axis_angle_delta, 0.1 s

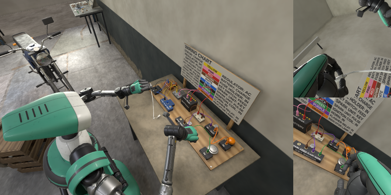R 529 -322 224, 2 9 -100, 96 -26 0, 12, tips 17 28 106, 17 66 108, 6 43 74, -10 40 66, -22 39 60. L 569 1 356, 92 -36 -13, 13 60 -79, 0, tips 18 -36 105, 19 -57 107, 7 -45 63, -10 -43 56, -22 -41 51. Base. Camera 159 -554 984, 38 59 -72, 79 -61 -8

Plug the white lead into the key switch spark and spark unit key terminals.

right position: 0.0 0.0 0.0; thumb: 0.0 0.1 0.0; index: 0.0 0.0 0.0; middle: 0.0 0.0 0.0; ring: 0.0 0.0 0.0; little: 0.0 0.0 -0.1
left position: -0.2 -0.2 5.8; rotation: -0.06 -0.91 -0.42 6.2; gripper: 0.0; thumb: 0.2 -1.6 -0.9; index: 0.4 1.6 -1.0; middle: 0.0 0.1 0.1; ring: 0.0 0.0 0.0; little: 0.1 0.1 0.1
base: 0.0 0.0 0.0
